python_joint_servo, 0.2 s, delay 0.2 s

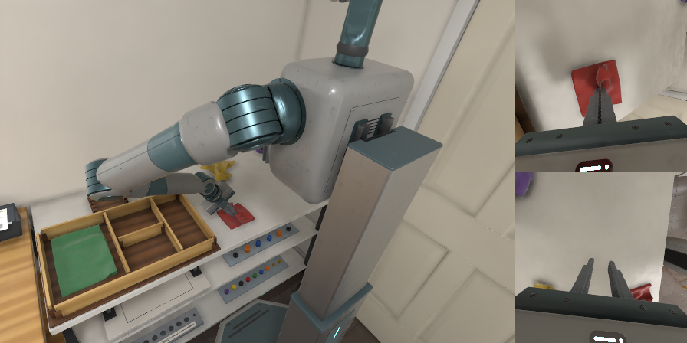R joints 57 43 -78 82 81 -81 -34, 571 -300 108, -22 13 -97, -91 33 25, 34. L joints 49 34 -104 105 49 -33 -99, 398 7 20, 0 -57 -82, -1 -82 57, 3. Torso joints 929. Base. Camera -319 550 855, 62 -56 -56, -60 -79 12
right.servo_j([0.987, 0.756, -1.355, 1.424, 1.422, -1.420, -0.598])
right.gripper.move(0.034)
left.servo_j([0.861, 0.598, -1.823, 1.834, 0.862, -0.567, -1.728])
left.gripper.move(0.003)
torso.move(0.929)
base.move(0.000, 0.000, 0.000)

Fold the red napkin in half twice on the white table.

left.servo_j([0.857, 0.602, -1.828, 1.826, 0.869, -0.546, -1.740])
left.gripper.move(0.000)
